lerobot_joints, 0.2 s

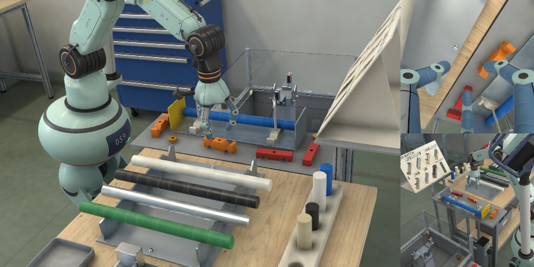R joints 17 30 81 3 63 -108, 528 -162 1019, -1 1 -100, 1 100 1, 58, tips 0 -37 147, 32 18 147, -32 18 146. Torso joints 277. Base. Camera 1054 -1213 1687, -41 76 -50, 90 42 -11
{"j1.pos": 17.1, "j2.pos": 29.6, "j3.pos": 80.8, "j4.pos": 2.8, "j5.pos": 62.9, "j6.pos": -107.8, "grip.pos": 41, "thumb_x.pos": 0.0, "thumb_y.pos": -37.0, "thumb_z.pos": 146.6, "index_x.pos": 32.0, "index_y.pos": 18.3, "index_z.pos": 146.9, "middle_x.pos": -32.0, "middle_y.pos": 18.4, "middle_z.pos": 146.4, "t1.pos": 276.8, "forward.pos": 0.0, "left.pos": 0.0, "turn_left.pos": 0.0}

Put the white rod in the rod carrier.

{"j1.pos": 22.9, "j2.pos": 33.4, "j3.pos": 74.4, "j4.pos": 3.1, "j5.pos": 65.6, "j6.pos": -113.5, "grip.pos": 41, "thumb_x.pos": 0.0, "thumb_y.pos": -37.1, "thumb_z.pos": 146.6, "index_x.pos": 32.2, "index_y.pos": 18.3, "index_z.pos": 146.8, "middle_x.pos": -32.2, "middle_y.pos": 18.4, "middle_z.pos": 146.3, "t1.pos": 276.8, "forward.pos": 0.0, "left.pos": -0.1, "turn_left.pos": 0.0}
